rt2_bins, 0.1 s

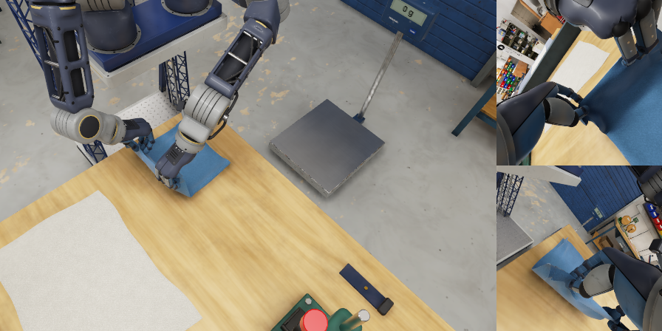R 543 -282 996, 1 4 -100, 2 100 4, 0, tips 12 26 104, 16 40 104, 4 39 105, -11 38 102. L 674 -278 997, 0 3 -100, 2 100 3, 0, tips 17 -41 101, 17 -56 104, 3 -37 105, -10 -43 102. Camera 1094 -493 1757, -36 41 -84, 68 73 6

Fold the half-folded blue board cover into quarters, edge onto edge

0 127 143 129 127 127 130 255 128 128 128 128 128 128 128 128 128 128 128 128 127 143 129 127 126 130 255 128 128 128 128 128 128 128 128 128 128 128 128
